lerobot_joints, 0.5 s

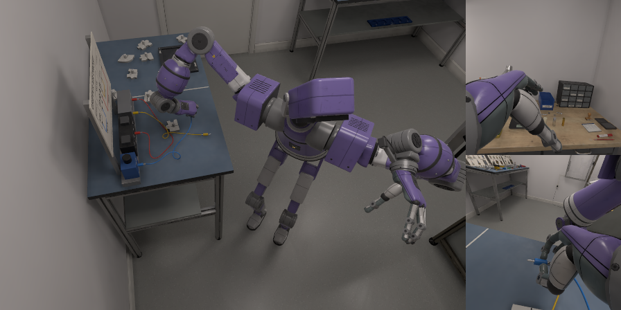R joints 37 132 -56 114 -50 82 38, 112 -505 90, -31 -26 -92, -64 77 0, 0, tips 17 35 106, 23 56 108, 6 44 68, -10 40 60. L joints 49 99 39 133 70 -89 101, 416 342 454, 77 -17 -62, -49 -76 -41, 96, tips 15 12 123, 21 -106 124, 4 -106 125, -13 -107 122. Torso joints 370. Base. Camera 899 146 1172, -52 -27 -81, -51 86 4
{"right_j1.pos": 36.6, "right_j2.pos": 132.3, "right_j3.pos": -56.0, "right_j4.pos": 114.0, "right_j5.pos": -50.3, "right_j6.pos": 81.9, "right_j7.pos": 37.9, "right_grip.pos": 0, "right_thumb_x.pos": 17.0, "right_thumb_y.pos": 35.2, "right_thumb_z.pos": 106.3, "right_index_x.pos": 22.8, "right_index_y.pos": 55.7, "right_index_z.pos": 107.6, "right_middle_x.pos": 6.0, "right_middle_y.pos": 43.5, "right_middle_z.pos": 68.0, "right_ring_x.pos": -9.8, "right_ring_y.pos": 40.4, "right_ring_z.pos": 60.3, "left_j1.pos": 49.5, "left_j2.pos": 98.6, "left_j3.pos": 39.3, "left_j4.pos": 132.9, "left_j5.pos": 69.5, "left_j6.pos": -89.1, "left_j7.pos": 101.1, "left_grip.pos": 100, "left_thumb_x.pos": 15.0, "left_thumb_y.pos": 12.0, "left_thumb_z.pos": 123.1, "left_index_x.pos": 21.1, "left_index_y.pos": -105.6, "left_index_z.pos": 124.2, "left_middle_x.pos": 4.0, "left_middle_y.pos": -106.2, "left_middle_z.pos": 125.3, "left_ring_x.pos": -12.6, "left_ring_y.pos": -106.9, "left_ring_z.pos": 121.5, "t1.pos": 370.3, "forward.pos": 0.0, "left.pos": 0.0, "turn_left.pos": 0.0}

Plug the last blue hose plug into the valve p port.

{"right_j1.pos": 28.2, "right_j2.pos": 132.7, "right_j3.pos": -30.8, "right_j4.pos": 120.7, "right_j5.pos": -61.3, "right_j6.pos": 88.8, "right_j7.pos": 33.2, "right_grip.pos": 0, "right_thumb_x.pos": 20.4, "right_thumb_y.pos": 48.4, "right_thumb_z.pos": 98.2, "right_index_x.pos": 20.7, "right_index_y.pos": 44.1, "right_index_z.pos": 100.6, "right_middle_x.pos": 6.0, "right_middle_y.pos": 44.6, "right_middle_z.pos": 63.7, "right_ring_x.pos": -9.9, "right_ring_y.pos": 42.4, "right_ring_z.pos": 55.9, "left_j1.pos": 49.5, "left_j2.pos": 98.5, "left_j3.pos": 39.3, "left_j4.pos": 132.8, "left_j5.pos": 69.5, "left_j6.pos": -89.0, "left_j7.pos": 101.0, "left_grip.pos": 100, "left_thumb_x.pos": 15.0, "left_thumb_y.pos": 12.0, "left_thumb_z.pos": 123.1, "left_index_x.pos": 21.1, "left_index_y.pos": -105.6, "left_index_z.pos": 124.2, "left_middle_x.pos": 4.0, "left_middle_y.pos": -106.2, "left_middle_z.pos": 125.3, "left_ring_x.pos": -12.6, "left_ring_y.pos": -106.9, "left_ring_z.pos": 121.5, "t1.pos": 370.3, "forward.pos": -0.1, "left.pos": 0.1, "turn_left.pos": 0.0}
